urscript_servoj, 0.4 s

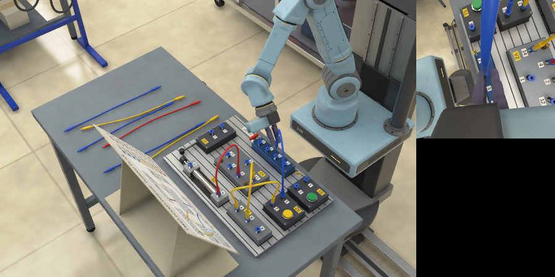R joints 29 15 19 136 41 53 -152, 402 56 122, 10 65 -76, 99 -14 1, 9. Torso joints 455. Base. Camera 1202 881 1398, -37 -56 -74, -80 60 -5
servoj([0.5065, 0.2632, 0.3400, 2.3774, 0.7099, 0.9335, -2.6488])
rq_move(224)
set_torso([0.455])
set_base([0.000, 0.000, 0.0000])

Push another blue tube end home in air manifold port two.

servoj([0.5041, 0.2821, 0.3436, 2.3832, 0.7318, 0.9116, -2.6636])
rq_move(255)
set_base([0.000, 0.000, -0.0001])
